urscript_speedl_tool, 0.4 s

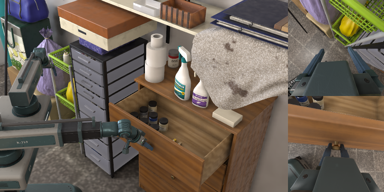R 24 1190 1225, 46 82 36, 72 -10 -69, 27. L -632 1211 1931, -1 91 42, 100 1 2, 80. Camera 1279, 0 58 81, 100 0 0

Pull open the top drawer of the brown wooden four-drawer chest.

speedl(in_tool([-0.035, 0.001, -0.026, 0.01, 0.00, 0.00]), a=5) # right
rq_move(98) # right
speedl(in_tool([0.000, -0.002, 0.000, 0.00, 0.00, 0.00]), a=5) # left
rq_move(0) # left
